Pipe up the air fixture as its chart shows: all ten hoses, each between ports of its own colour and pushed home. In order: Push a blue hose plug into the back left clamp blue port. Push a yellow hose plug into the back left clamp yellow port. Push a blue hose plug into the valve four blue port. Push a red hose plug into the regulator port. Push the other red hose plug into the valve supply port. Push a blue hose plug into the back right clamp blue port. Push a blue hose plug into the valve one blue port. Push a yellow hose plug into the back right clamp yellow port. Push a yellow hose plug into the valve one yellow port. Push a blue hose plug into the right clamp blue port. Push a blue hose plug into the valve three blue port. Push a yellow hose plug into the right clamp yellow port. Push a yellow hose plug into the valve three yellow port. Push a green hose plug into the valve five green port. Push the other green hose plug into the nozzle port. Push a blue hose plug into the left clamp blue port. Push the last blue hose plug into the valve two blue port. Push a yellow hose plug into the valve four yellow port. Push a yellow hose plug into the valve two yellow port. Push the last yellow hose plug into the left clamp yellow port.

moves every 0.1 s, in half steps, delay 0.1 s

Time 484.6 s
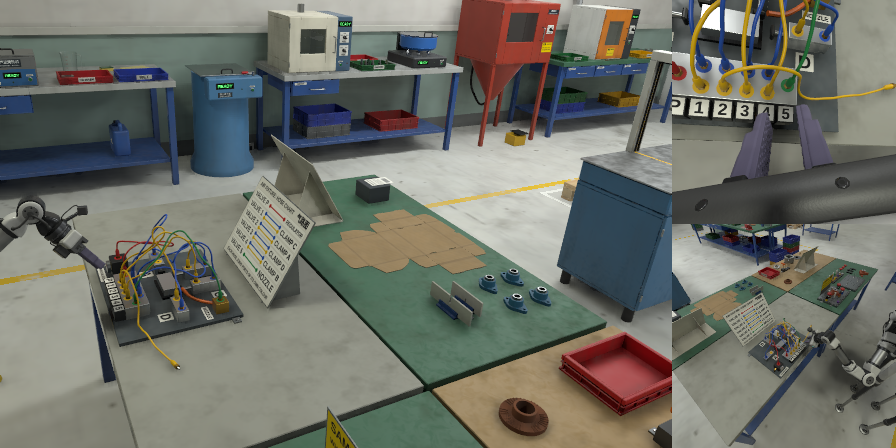C525 R346707601563577512562459434024e251716551

R519494453466482497500
R518498454466482497500e513506499
R520500455466482497500
R523504456467482499500
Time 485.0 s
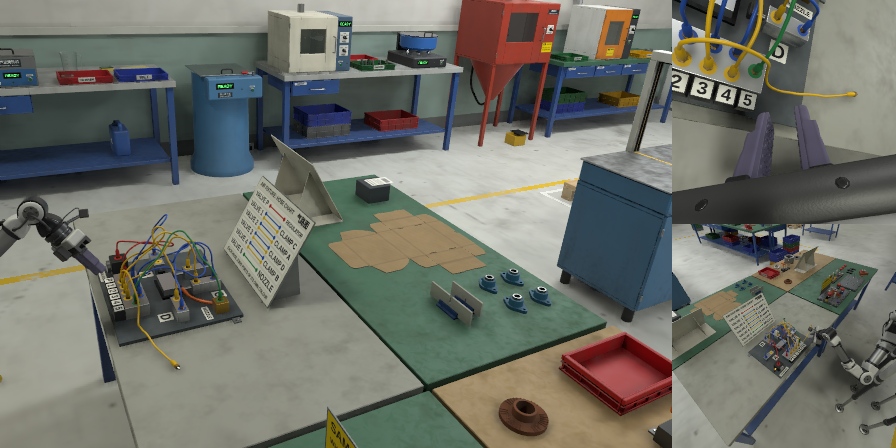C525 R350706592565576502568443454022e254718551

R528504458465482499500
R531504459466482501500
R531504461466482501505
R535506459466484501500
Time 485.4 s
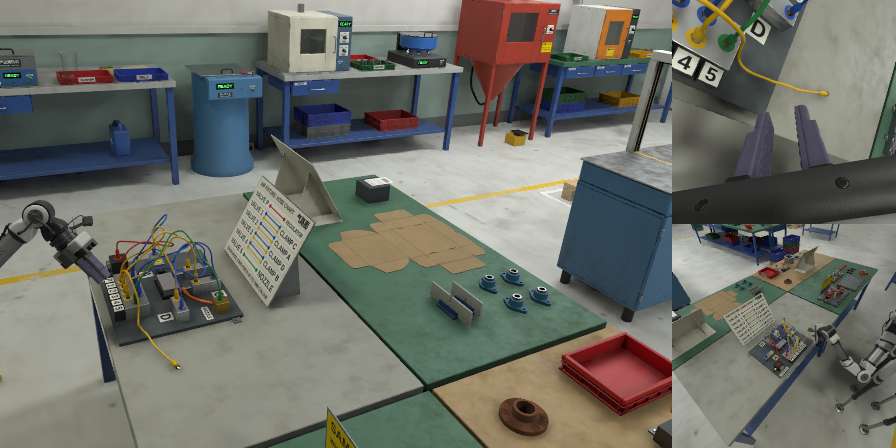C525 R357707583565575491573435481022e259720551

R536508461467484503500e523506503
R539508464467484503500
R540506466466482506500
R540508466466482506500
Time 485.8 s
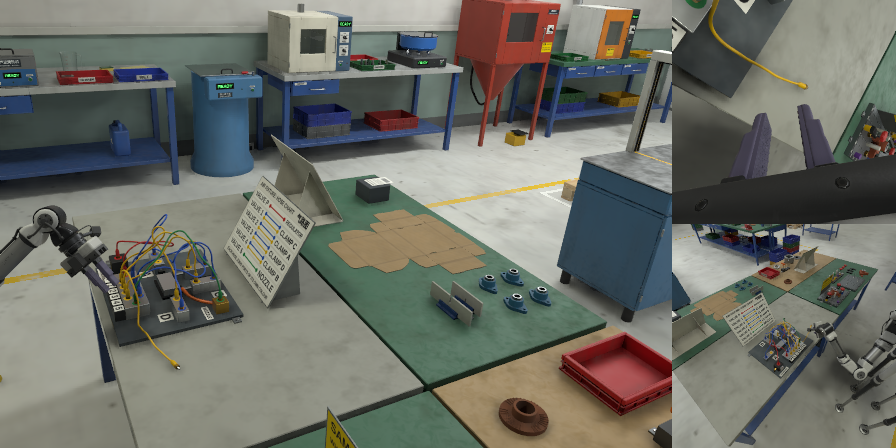C525 R365709575564574481576435506027e265722552

R538508467466484507500
R537510469467484509500
R536510472467484509503
R537512474468484511500
